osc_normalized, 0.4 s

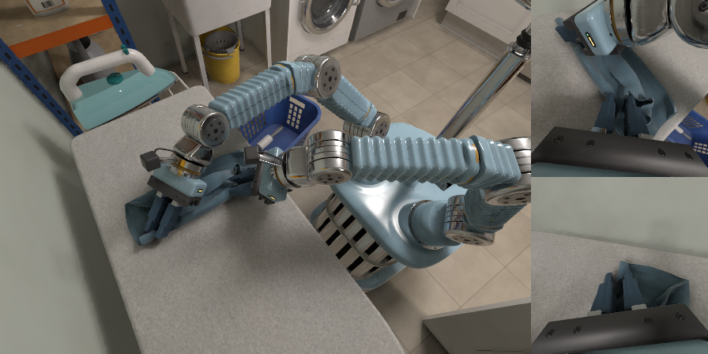R 759 -133 900, 77 37 -52, 45 -89 3, 17. L 577 -128 900, 53 -52 -67, -68 -73 3, 19. Camera 679 154 1424, -26 -44 -86, -84 54 -2

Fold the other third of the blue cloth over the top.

[0.007, -0.024, 0.001, 0.000, 0.001, -0.003, 0.83, 0.014, -0.021, 0.002, 0.007, 0.005, -0.003, 0.80]
